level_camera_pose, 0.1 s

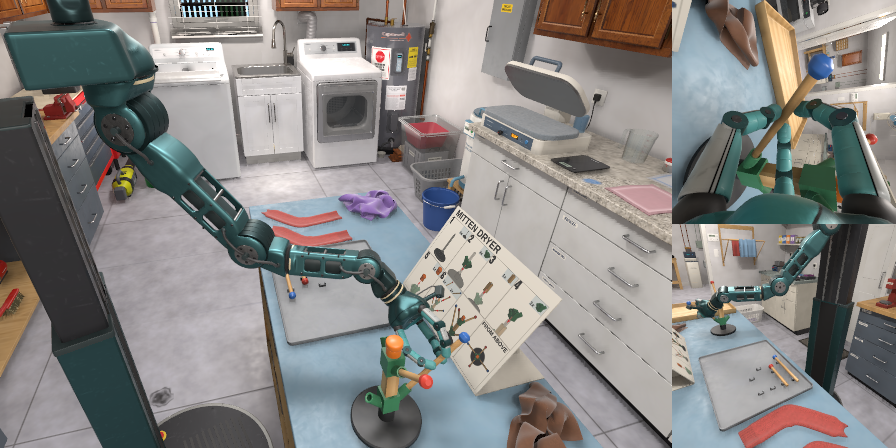R 219 674 580, 47 31 -83, -52 -66 -55, 20, tips 0 -12 153, 18 11 152, -19 11 154. Base. Camera 834, 0 52 85, 100 -1 0
R555669395547531417448434445020t500500500i500500500m500500500 B500500500

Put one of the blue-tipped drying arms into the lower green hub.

R554669395547531417448434445005t500519489i497498499m503499499
